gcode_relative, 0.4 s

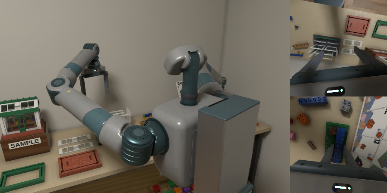R 393 -739 839, 0 0 -100, 96 -30 0, 40. L 668 82 1123, 0 0 -100, 0 100 0, 128. Base. Camera -455 619 1561, 73 -59 -35, -63 -77 -2

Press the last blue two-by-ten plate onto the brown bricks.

T1 G91 G1 X2.5 Y30.3 Z27.0 A0.2 B0.1 C1.1 S39.8
